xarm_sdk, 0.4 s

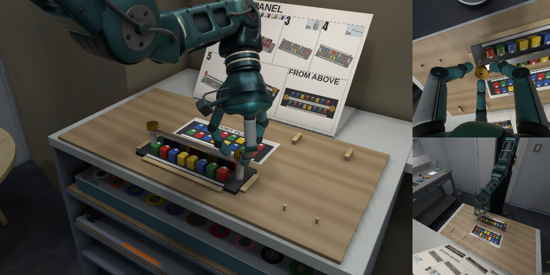R 426 -291 80, -1 0 -100, 96 29 -1, 37, tips 0 -27 152, 23 13 152, -23 13 152. Base. Camera -178 -289 464, 86 9 -51, 10 -99 0
arm.set_servo_cartesian([426.3, -291.2, 80.0, -179.6, 0.0, 106.6])
arm.set_gripper_position(212)
arm.move_thumb(0.0, -27.0, 152.1)
arm.move_index(23.2, 13.4, 152.2)
arm.move_middle(-22.7, 13.1, 152.5)
base.move(0.0, 0.0, 0.0)

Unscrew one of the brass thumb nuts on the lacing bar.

arm.set_servo_cartesian([426.3, -291.2, 77.5, -179.7, -0.1, 106.9])
arm.set_gripper_position(171)
arm.move_thumb(0.0, -23.0, 152.1)
arm.move_index(19.2, 11.4, 152.2)
arm.move_middle(-19.0, 10.3, 152.5)
